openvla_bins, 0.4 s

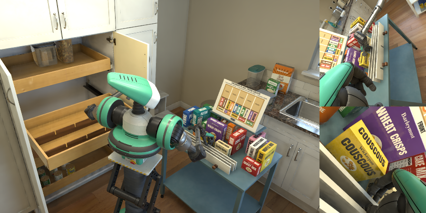R 385 307 2057, 20 94 26, 74 -32 59, 3, tips 15 38 124, 24 56 125, 6 56 125, -10 40 61, -20 39 55. L -106 25 1962, 3 74 67, -95 -18 24, 13, tips 15 -27 124, 15 -67 125, 6 -43 74, -10 -40 66, -22 -39 60. Base. Camera 2153, 4 -86 -50

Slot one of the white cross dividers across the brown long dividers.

128 123 125 128 128 128 0 128 128 128 128 128 128 128 128 128 128 128 126 127 129 126 128 128 128 128 128 128 34 128 128 128 128 128 128 128 128 128 128 128 128 128 128 128 128 128 128
